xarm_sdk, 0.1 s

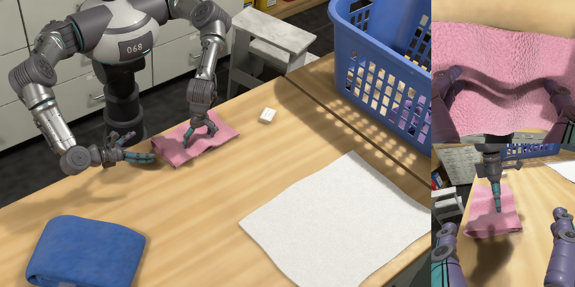R 401 -170 100, 9 97 -21, 100 -9 0, 83, tips 0 -50 96, 8 49 97, -8 49 97. L 398 15 16, 0 0 -100, 0 -100 0, 73, tips 0 44 95, 8 -41 96, -8 -41 96. Camera 1234 -649 1076, -53 46 -71, 61 79 5
right.set_servo_cartesian([401.3, -170.4, 100.1, 179.5, -78.1, 85.4])
right.set_gripper_position(850)
right.move_thumb(0.0, -49.9, 96.3)
right.move_index(7.6, 49.4, 97.0)
right.move_middle(-7.6, 49.3, 96.6)
left.set_servo_cartesian([398.4, 14.6, 15.8, -179.8, -0.1, 0.0])
left.set_gripper_position(749)
left.move_thumb(0.0, 43.7, 94.6)
left.move_index(7.6, -41.2, 95.6)
left.move_middle(-7.6, -40.7, 95.6)

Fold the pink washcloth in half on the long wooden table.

right.set_servo_cartesian([401.4, -170.4, 100.0, 179.6, -78.1, 85.3])
right.move_thumb(0.0, -50.6, 95.6)
right.move_index(7.6, 49.7, 96.9)
right.move_middle(-7.6, 49.8, 96.3)
left.set_servo_cartesian([398.2, 14.7, 13.1, -179.8, 0.0, 0.0])
left.set_gripper_position(602)
left.move_thumb(0.0, 37.9, 95.6)
left.move_index(7.6, -32.4, 96.6)
left.move_middle(-7.6, -31.9, 96.6)
